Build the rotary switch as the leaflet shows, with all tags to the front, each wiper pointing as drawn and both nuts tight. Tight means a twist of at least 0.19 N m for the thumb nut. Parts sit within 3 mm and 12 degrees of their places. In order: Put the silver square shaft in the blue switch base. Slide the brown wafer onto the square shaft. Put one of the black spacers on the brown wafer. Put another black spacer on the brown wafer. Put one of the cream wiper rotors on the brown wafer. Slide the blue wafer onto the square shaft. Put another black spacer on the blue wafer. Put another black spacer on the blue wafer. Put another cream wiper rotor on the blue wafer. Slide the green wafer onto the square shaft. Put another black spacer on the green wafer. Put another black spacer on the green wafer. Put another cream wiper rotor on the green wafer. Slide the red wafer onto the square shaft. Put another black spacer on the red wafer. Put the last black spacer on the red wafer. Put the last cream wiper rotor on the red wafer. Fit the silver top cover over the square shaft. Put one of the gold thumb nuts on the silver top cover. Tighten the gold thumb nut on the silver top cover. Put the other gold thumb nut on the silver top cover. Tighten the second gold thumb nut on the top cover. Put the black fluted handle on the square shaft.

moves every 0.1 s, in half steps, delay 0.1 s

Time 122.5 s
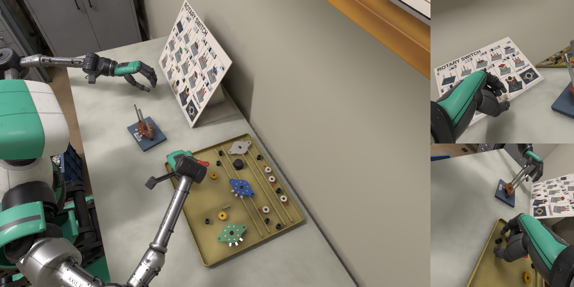C555 R476697356500600500458500591020t515523624i515573625m506544574r490540566l479539559e457661259 L443683444564575484423563486020t515470624i521436625m504435625r488435622l473433609e310672459

Rt500505499i500494499m500500499r500500499l500500499
Rt500499500i500499500m500500501r501500500l501500500
Rt500504499i500496499m500500499r500500499
Rt500502501i500498501m500500501r500500501
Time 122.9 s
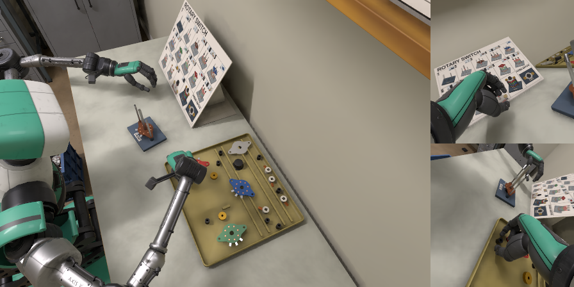C555 R476697356500600500458500591013t515528624i515567625m506543574r490540565l479539559e457662259 L443683444564575484423563486020t515470624i521436625m504435625r488435622l473433609e310672459

Ri500496500
Rt500502501
Rt500504500i500495500
Rt500505500
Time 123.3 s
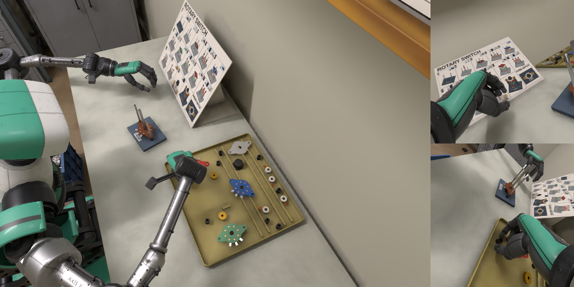C555 R476697356500600500458500591008t515530625i516563625m506543574r490540566l479539559e457662259 L443683444564575484423563486020t515470624i521436625m504435625r488435622l473433609e310672459

Rt500505500i500496500
Rt500505500i501495500
Rt500502499i500497499
Rt500506498i501493498m500500499r500500499l500501499
Rt501510496i502490496m500500497r500500497l500500498
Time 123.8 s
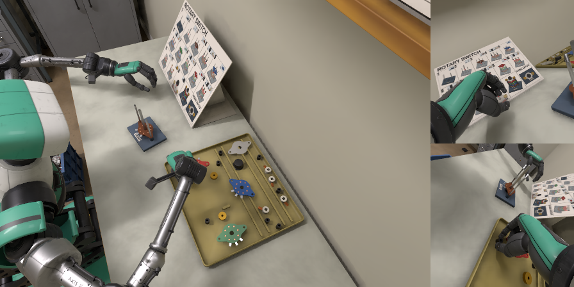C555 R476697356500600500458500591003t515534625i516560626m506543574r490540566l479539559e457661259 L443683444564575484423563486020t515470624i521436625m504435625r488435622l473433609e310672459

Rt501512496i502489496l500500497
Rt501512496i502489496m500500497r500500497l501500497
R500498500t500506498i500494498m500500497r500500497
R500486500t500505499i500496499m500500497r500500497l500500498
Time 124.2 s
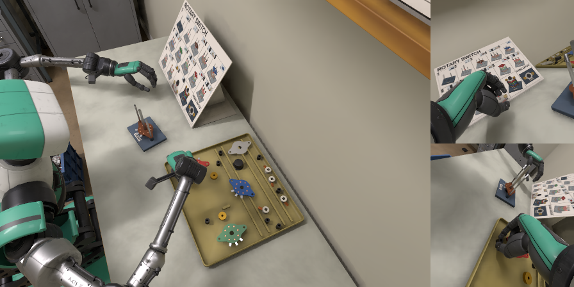C555 R476697356500600500458500591001t515535624i516558625m506544571r490540563l479539557e457661259 L443683444564575484423563486020t515470624i521436625m504435625r488435622l473433609e310672459

R499470501m500500497r500501498l500501498
R497452503500504500500m500500497e500476506
R495436509500506500500l500501499 Le500506500
R486422520500512500500e500466517
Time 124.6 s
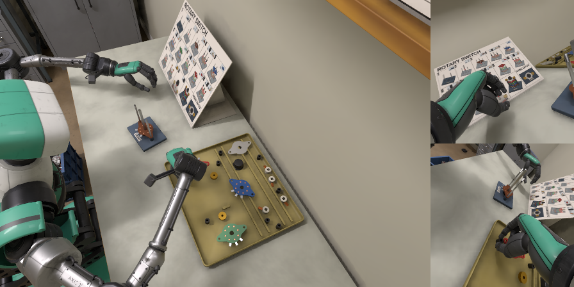C555 R476692356500600500459500591002t515535624i516559626m506544568r490540560l479540554e457659260 L443683444564575484423563486020t515470624i521436625m504435625r488435622l473433609e310672459

R478420534499516501500e501460525 Le501506501
R470414546499522499500i501494498r500501499
R464428549499526499500t501506498
R462430555501528499500t501505499
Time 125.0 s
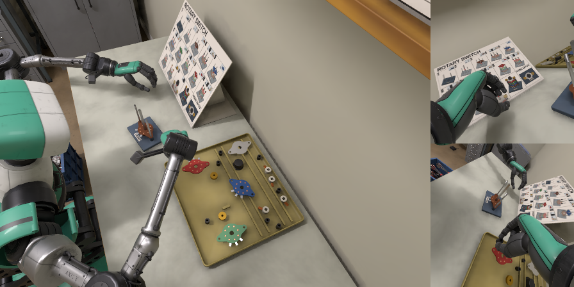C555 R472676362500600499469500595002t515535624i516559625m506544567r490541560l479540554e457651265 L443683444564575484423563486020t515470624i521436625m504435625r488435622l473433609e310673459

R456438558503530500500i501495499
R452450565500530500500
R449462570500530500500
R448480572500524500500e504474556
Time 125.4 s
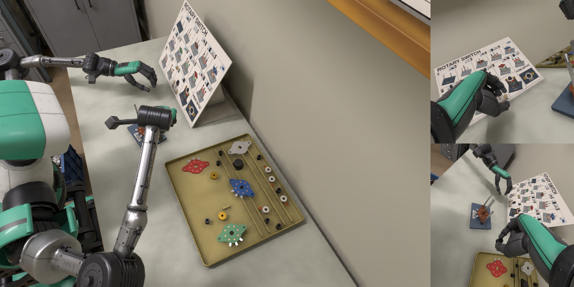C555 R462662376500600499493501600002t516535625i516559626m506544567r490541559l479540554e456640276 L443683444564575484423563486020t515470624i521436625m504435625r488435622l473433609e310673459

R444494573501520499500e508486561
R441498576500516500500t501507498i501493498e502478565
R440496581501514501500t501508497i501492497m500501499r499501499l500501499
R441494579503512500500t501507498i501493498m500501498r499501498e493478574
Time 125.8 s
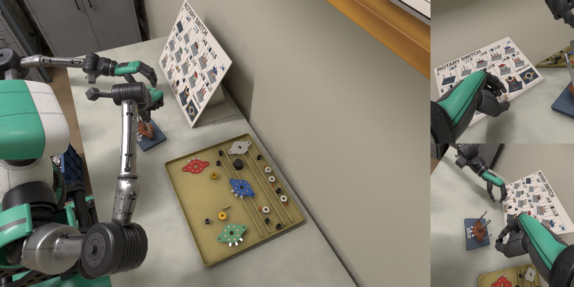C555 R452660390500600499506501600002t516535625i516559626m506544567r490541559l479540554e457637286 L443683444564575484423563486020t515470624i521436625m504435625r488435622l473433609e310673459

R444500573501512499500t501508497i501492497l500501498e492486572
R453510561500510500500t501509497i501491497m500500498r500501498e489488561
R464518546t501510497i501490497m500500498e490490543
R481526526t501509497i501491497l500500499
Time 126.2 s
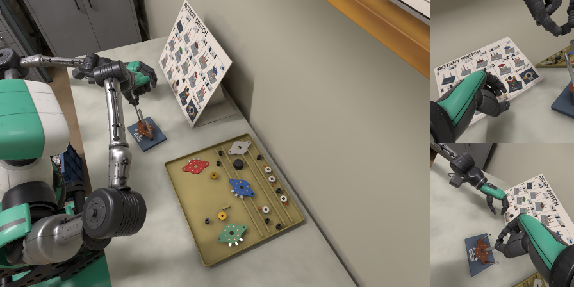C555 R440660405500600499514501599002t516535624i516559625m507545565r490542557l478542552e454633301 L443683445564575484423563486020t515470624i521436625m504435625r488435622l473433609e310673459

R492526509t500505499i501495499
R500518500m500500501r500500501l501499501
Rm500499502r500499502l501499502
Rm500499503
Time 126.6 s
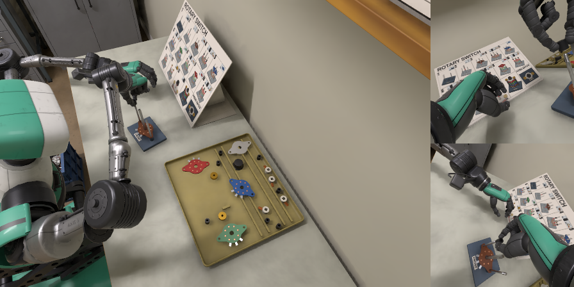C555 R438665409500600499514501599002t516535624i516559626m507545563r490543557l478541551e455633303 L443683444564575484423563486020t515470624i521436625m504435625r488435622l473433609e310672459

hold
hold
hold
R497502500506502503500
R494504500509502505500
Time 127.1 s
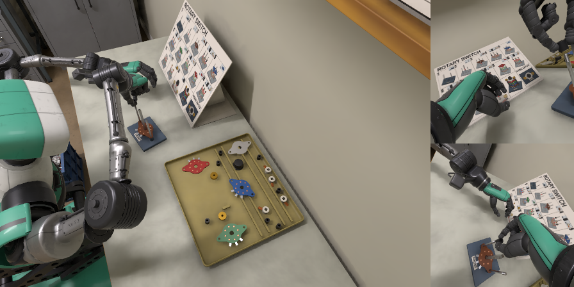C555 R438665409500600500514500599002t516535624i516559626m507544566r490542559l479541553e455633303 L443683444564575484423563486020t515470624i521436625m504435625r488435622l473433609e310672459

R494504497507500504500
R496504499
R497504500
R499504501
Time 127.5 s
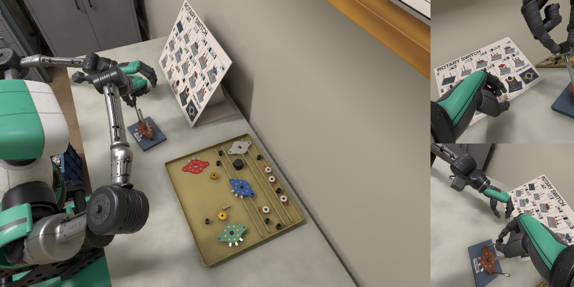C555 R437666409497600504515496599002t516535624i516559626m507544566r490542559l479541553e456634301 L443683444564575484423563486020t515470624i521436625m504435625r488435622l473433609e310672459

hold
hold
R499500499
hold
hold
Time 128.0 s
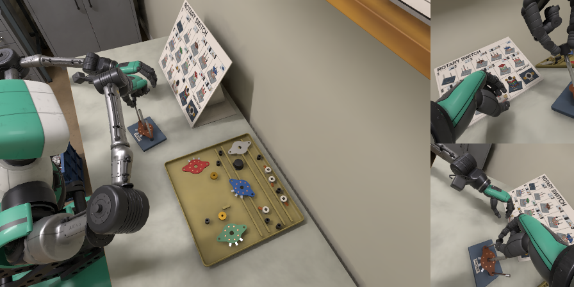C555 R437667409497600504515496599002t516535624i516559626m507544566r490542559l479541553e456634301 L443683444564575484423563486020t515470624i521436625m504435625r488435622l473433609e310672459

R500500500
hold
R500502500
R500504500
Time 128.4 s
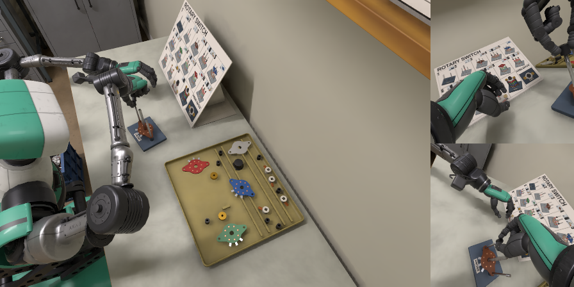C555 R437667409497600504515496599002t516535624i516559626m507544566r490542559l479541553e456635301 L443683444564575484423563486020t515470624i521436625m504435625r488435622l473433609e310672459

R500504500
R500504500
R499504499
R499506499
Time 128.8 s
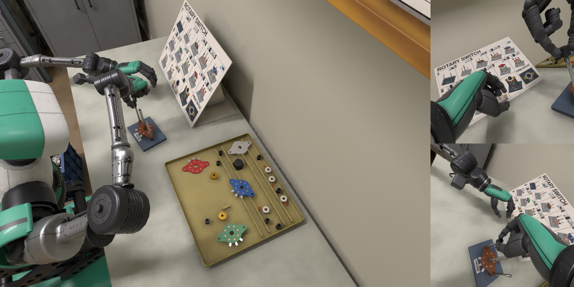C555 R437668409497600504515497599002t516535624i516559626m507544566r490542559l479541553e456635301 L443683444564575484423563486020t515470624i521436625m504435625r488435622l473433609e310672459

R500508500
R500510500
hold
hold
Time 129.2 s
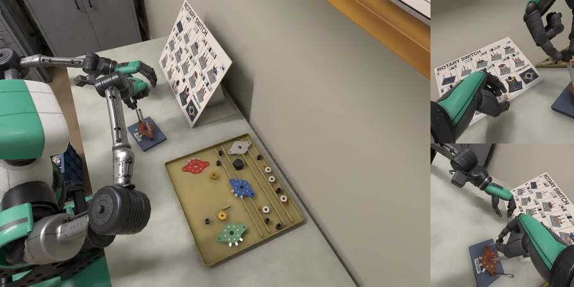C555 R437670409497600504515496599002t515535624i516559626m507544566r490542559l479541553e456636301 L443683444564575484423563486020t515470624i521436625m504435625r488435622l473433609e310672459

hold
hold
Rt501504499i500496499r500500501l500500501
Rt500501500i500499500r500500501l500500501
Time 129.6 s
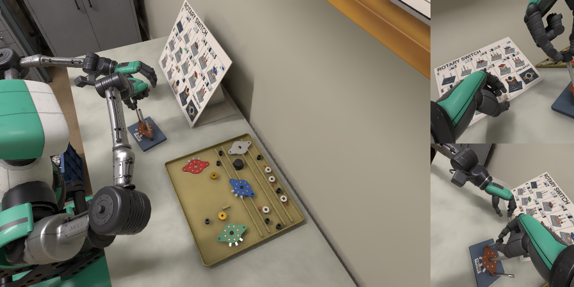C555 R437670409497600504515496599002t515535624i516559626m507544566r490542559l479541553e456636301 L443683444564575484423563486020t515470624i521436625m504435625r488435622l473433609e310672459

Rt500499500i500501500r500500499l500500499
Rt500499500i500501500r500500499l500500499
Rt500498500i500502500
Rt500497500i500502500
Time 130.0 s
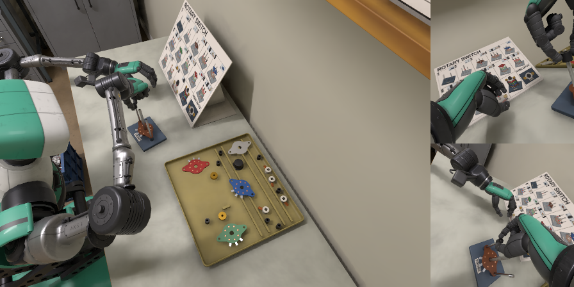C555 R437670409497600504515496599004t515534625i516560626m507544566r490542558l478541553e456636301 L443683444564575484423563486020t515470624i521436625m504435625r488435622l473433609e310672459

Rt500494500i499506500m500500501r500500501l501500501
Rt500494500m500500502r500498503l500500503
Rm500501504r500497504
Rr500498504l500500503
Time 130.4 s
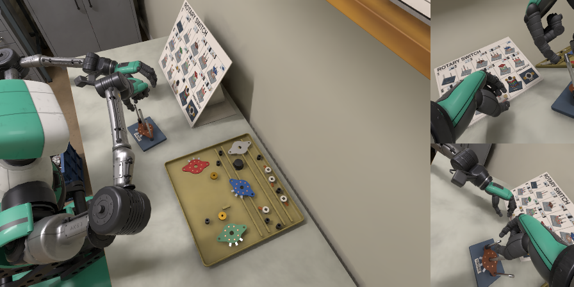C555 R437670409497600504515496599011t515529625i515565626m507544567r490541560l479540554e456636301 L443683444564575484423563486020t515470624i521436625m504435625r488435622l473433609e310672459

Rm500501503r500500502
Ri500500499r500500502l500500502
Rm499500502r500500502
Rr500500502
R500496500r500501502l501499502
R500482500m500499501
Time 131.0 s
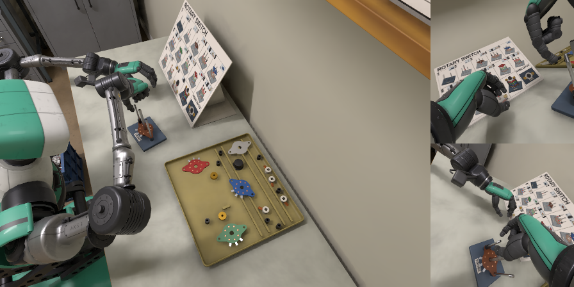C555 R437670409497600504515496599014t515527625i515567625m506545572r490539565l478540558e456636301 L443683444564575484423563486020t515470624i521436625m504435625r488435622l473433609e310672459

R501468499
R508456494m500499501e493488496
R521458487500496500500m500499501e496492490
R545470476500490500500
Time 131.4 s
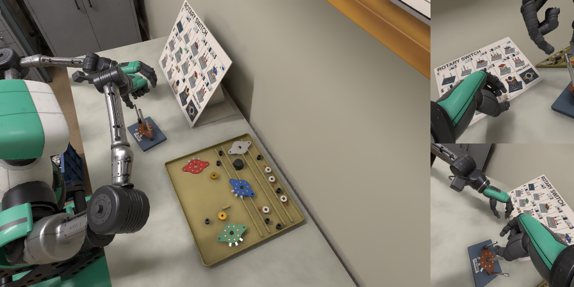C555 R438665408497600504515496599014t515527625i515567625m506544573r490540566l479539559e456634301 L443683444564575484424563486020t515470624i521436625m504435625r488435622l473433609e310672459

R566488466499486499500m500500501
R580498460499484499500
R582500457499482499500
R580500454499480499500e515532470
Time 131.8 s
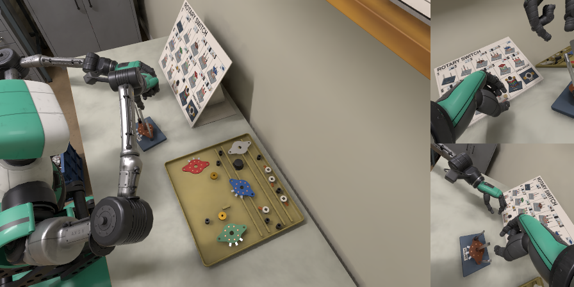C555 R450661402498600503506497600014t515527625i515567625m506544574r490540566l479539559e458639296 L443683444564575484423563486020t515470624i521436625m504435625r488435622l473433609e310673459

R581500453499480499500e512526473
R581510453499480499500 Le500502500
R580516454499480499500e512530484
R578536456497480500500e512534487
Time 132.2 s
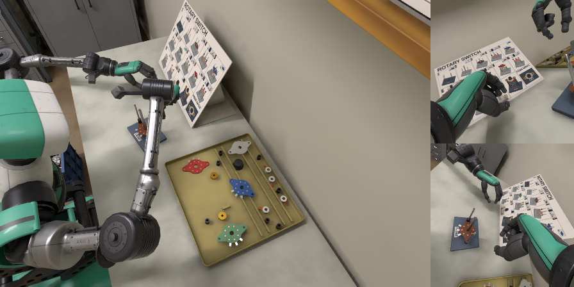C555 R467661393498600503492497600014t515527625i515567625m506544574r490540566l479539559e462645291 L443682444565575484424563486020t515470624i521436625m504435625r488435622l473433609e310672459

R575534459499480499500
R573548459499480499500
R571550460497480497500
R571550463497480497500
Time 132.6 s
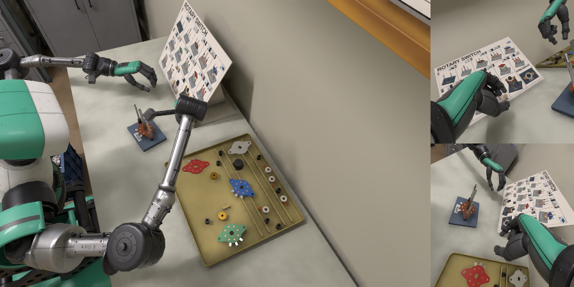C555 R482669384498600501477498597014t515527625i515567625m506544574r490540566l479539559e464653288 L443683444564575484424563486020t515470624i521436625m504435625r488435622l473433609e310673459

R571550466500482497500
R567550464500486497500e507522504
R560552463499490499500e504518501
R553546468499492499500
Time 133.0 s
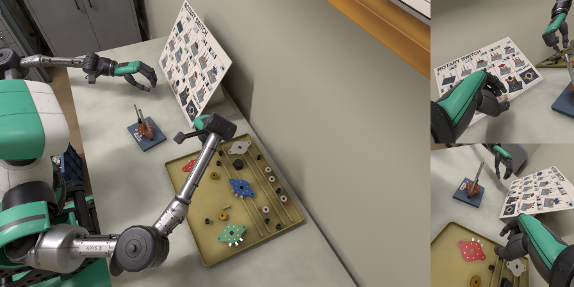C555 R497680376499600501465499594014t515527625i515567625m506544574r490540566l479539559e466659289 L443683444564575484424563486020t515470624i521436625m504435625r488435622l473433609e310673459

R546536472499494499500
R536528479
R525520485500498500500
R514518494
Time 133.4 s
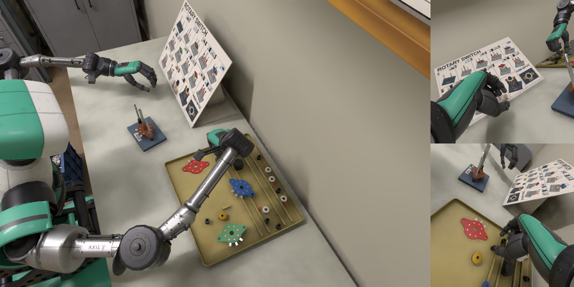C555 R507688370500600500461500592014t515527625i515567625m506544574r490540566l479539559e467662290 L443683444564575484423563486020t515470624i521436625m504435625r488435622l473433609e310672459

R506520500
R501522501
R500522503
R501520501
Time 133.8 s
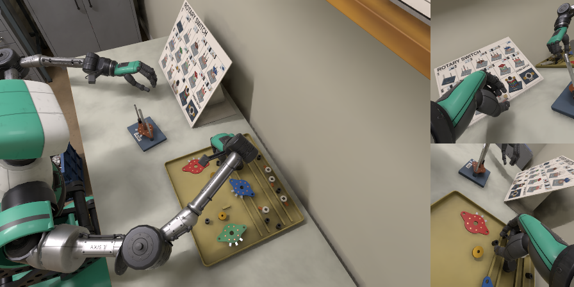C555 R509693370500600500460500592014t515527625i515567625m506544574r490540566l479539559e467664290 L443683444564575484423563486020t515470624i521436625m504435625r488435622l473433609e310672459

R501516499
R501510499
R500508497
R499506499
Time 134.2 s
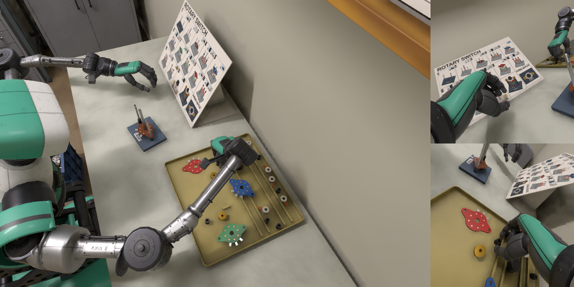C555 R510696370500600500460500592014t515527625i515567625m506544574r490540566l479539559e467666290 L443683444564575484423563486020t515470624i521436625m504435625r488435622l473433609e310672459

hold
R500502500
hold
hold
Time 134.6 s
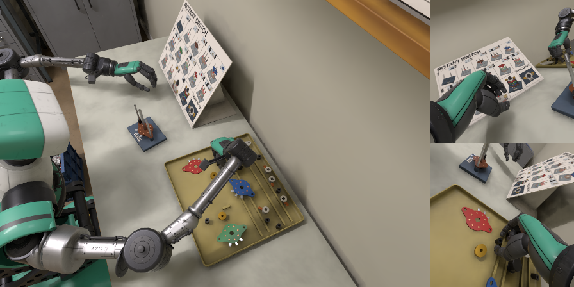C555 R510697370500600500460500592014t515527625i515567625m506544574r490540566l479539559e467666289 L443683444564575484423563486020t515470624i521436625m504435625r488435622l473433609e310672459

hold
R499498499t500506500i500496500
hold
R500498497t500506500i500496500
Rt500505500i500496500
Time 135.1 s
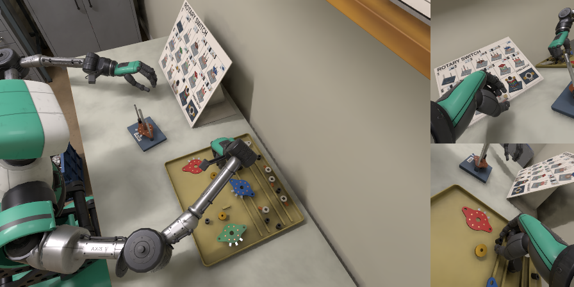C555 R510697369500600500460500592009t515530625i515564625m506544574r490540566l479539559e467667289 L443683444564575484423563486020t515470624i521436625m504435625r488435622l473433609e310672459

Rt500505500i500496500
Rt500505500i501495500
Rt500502500i500499500
Rt500505498i501495498m500500499r500500499
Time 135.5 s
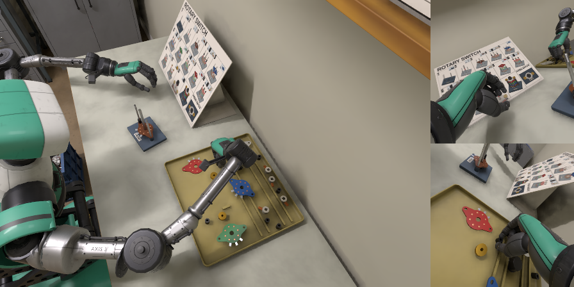C555 R510697369500600500460500592003t515535625i515561626m506544574r490540566l479539559e467666289 L443683444564575484423563486020t515470624i521436625m504435625r488435622l473433609e310672459

Rt501509497i501491497m500500497r500500497l500500498
Rt501512495i502489496
Rt501511496m500500497r500500497l501500497
Rt501511496m500500497r500500497
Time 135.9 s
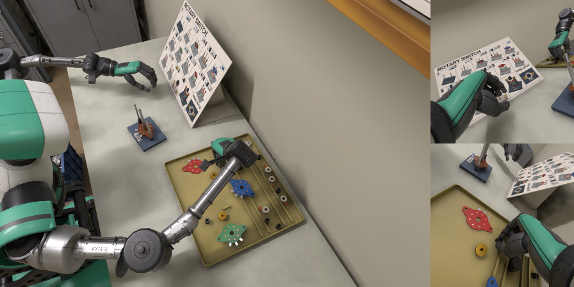C555 R510697369500600500460500592001t515536624i516560625m506544572r490540564l479540558e467667289 L443683444564575484423563486020t515470624i521436625m504435625r488435622l473433609e310672459

Ri501489497m500500497r500500497l501501498
Rm500500497r500500497l500500498
hold
Rm500500497r500500497l500500498
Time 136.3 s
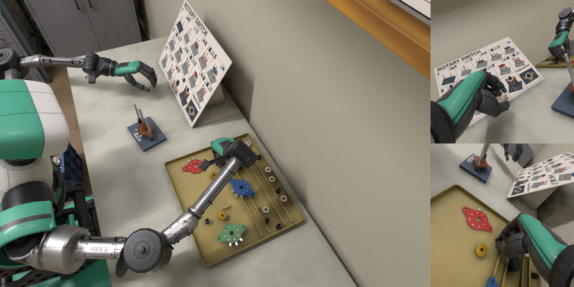C555 R510697369500600500460500592000t516537624i516560625m506544569r490540561l479540555e467667289 L443683444564575484423563486020t515470624i521436625m504435625r488435622l473433609e310672459

hold
R500492500
R500480500i502489496m500500497r500501498l500501498
R497462500e497478506
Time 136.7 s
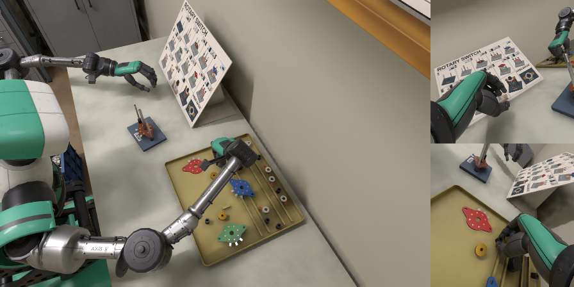C555 R510696369500600500460500592000t516537624i516560625m506544566r490540558l479540553e467666289 L443683444564575484423563486020t515470624i521436625m504435625r488435622l473433609e310672459

R494448500500502500500e496470504
R485436505500506500500m500501498r499501499l500501499
R469432515500512500500
R455430524499514499500
